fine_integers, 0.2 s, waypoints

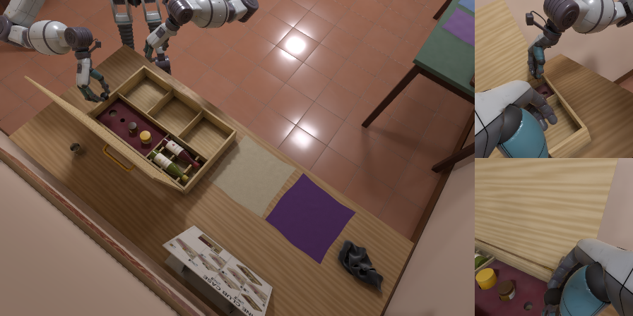R 656 -145 979, 27 42 -87, 81 -58 -3, 25, tips 22 34 153, 30 81 154, 6 80 154. L 472 119 1021, -14 -10 -98, -57 82 0, 59, tips 21 -18 153, 30 -98 154, 5 -98 155. Base. Camera 1560 218 2197, -38 14 -91, 18 98 8
65576,-14451,97895,-25026,-12708,-6459,2544,2232,3442,15293,3005,8063,15436,605,7988,15405,47207,11906,102065,8817,-28393,788,5913,2115,-1839,15276,2973,-9817,15447,532,-9768,15465,0,0,0

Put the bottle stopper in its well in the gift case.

68260,-12346,96994,-25164,-12503,-6499,1086,2435,4749,14986,2916,7194,15240,646,7650,15294,47216,11906,102084,8817,-28388,816,5921,2126,-1864,15276,2968,-9755,15449,537,-9703,15461,4,-11,-2
